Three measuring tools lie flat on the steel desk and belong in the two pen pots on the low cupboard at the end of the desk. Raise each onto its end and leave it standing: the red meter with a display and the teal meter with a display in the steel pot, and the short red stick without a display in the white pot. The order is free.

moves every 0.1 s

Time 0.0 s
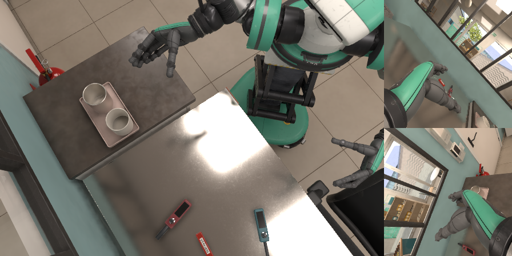C576 R473674332458517411418535546096t515488623i521606624m504606625r487607622l472604602e492699433 L598720283402518502502498600096t515512623i521394624m504394625r487393622l472396602e691778336

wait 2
Ri501500500r500489501l500498501
Ri502500500m501500500r500458494l502476507
Ri502500500m502500500r502437467l506446496
Rr503450448l507439468
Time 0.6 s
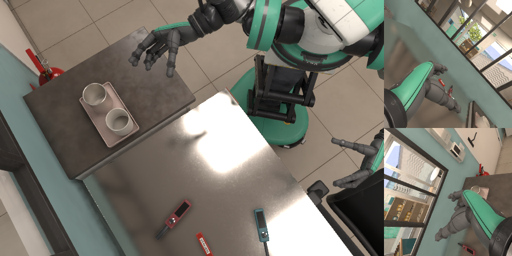C576 R473674332458517411418535546096t515488623i523605624m505606625r488562613l474576609e492699433 L598720283402518502502498600096t515512623i521394624m504394625r487393622l472396602e691778336

Rl505462455
Rl501489465
Rl500500486
Rr500501495l501500495
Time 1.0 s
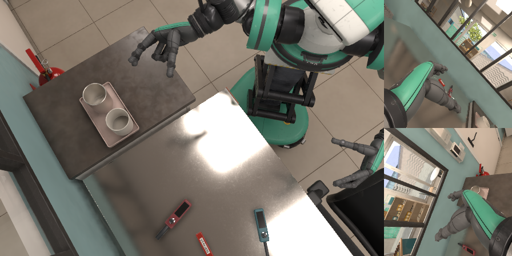C576 R473674332458517411418535546096t515488623i523606624m506606625r490539571l478538563e492699433 L598720283402518502502498600096t515512623i521394624m504394625r487393622l472396602e691778336

Rl501501497
R499502498498499497500r500500498l501500498
R498507495496497493500r500500499l500501499e497505500
R497511492493496487500e496508501
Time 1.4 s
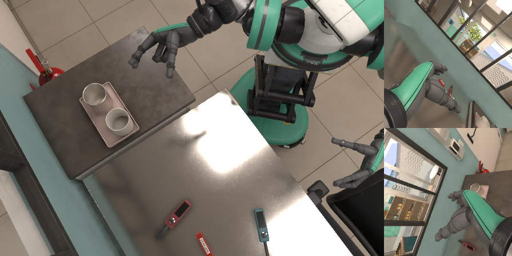C576 R472675331460516410419540543096t515488623i523606624m506606625r490540567l479538560e492700432 L598720283402518502502498600096t515512623i521394624m504394625r487393622l472396602e691778336

R497515489490494482500e494512501
R498518485487492477500e491517500
R501520482484491471500e490519498
R505521478482491465500e489522496
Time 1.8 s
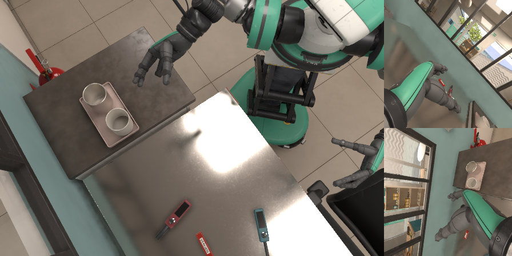C576 R472682325474509404434571525096t515488623i523606624m506606625r490540566l479539560e488706432 L598720283402518502502498600096t515512623i521394624m504394625r487393622l472396602e691778336

R510519474480490460500e488524493
R516515471479489454500e487526490
R521509469478489447500e487527487
R526502468479489441500
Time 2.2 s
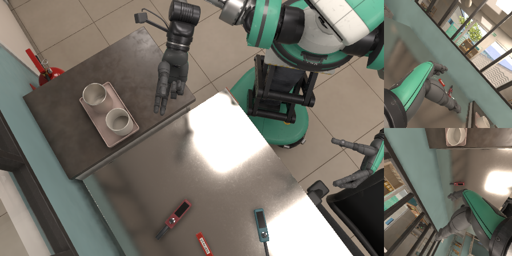C576 R479688313488490401492599491096t515488623i523606624m506606625r490540566l479539560e483716428 L598720283402518502502498600096t515512623i521394624m504394625r487393622l472396602e691778336

R529493467480488437500
R531484467483487432500e489526473
R531476467487486428500e490524468
R528468467491484425500e493520463
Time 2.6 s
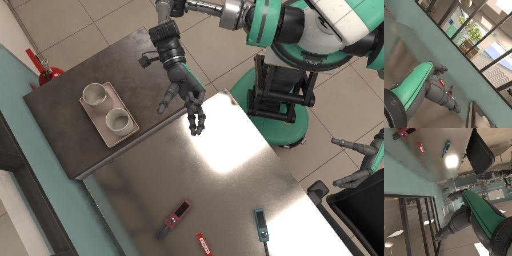C576 R489684301487477403570567475096t515488623i523606624m506606625r490540566l479539560e478727417 L598720283402518502502498600096t515512623i521394624m504394625r487393622l472396602e691778336

R521463465494483423500e496514460 Le500499500
R512459462497483423500e498510456
R502459456500485425500e501503452
R490467447503489427500e505498451
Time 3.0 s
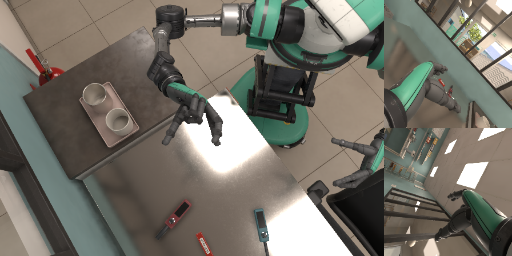C576 R496667283488487402587451495096t515488623i523606624m506606625r490540566l479539560e477731399 L598720283402518502502498600096t515512623i521394624m504394625r487393622l472396602e691778336

R481477440505494432500e510496448
R475492436508499438500e514494449
R475507436511504444500e517491453
R479524437515508450500e520491456
